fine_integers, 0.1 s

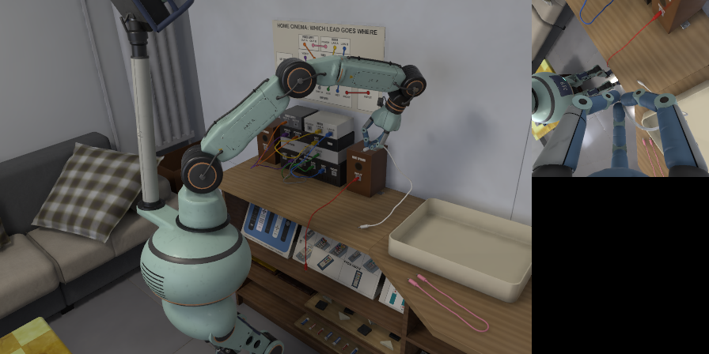R 478 -250 320, -10 45 -89, 33 -83 -45, 3, tips 0 -9 146, 8 5 137, -9 3 137. Base. Camera -712 -991 923, 61 65 -45, 70 -71 -7
47808,-25048,31951,-26207,-4803,242,318,0,-925,14584,823,484,13731,-940,330,13703,0,0,0

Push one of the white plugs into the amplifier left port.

47856,-23686,36069,-25537,-2163,-363,58,0,-214,14299,-244,-12,12984,131,-124,12945,1,-3,0
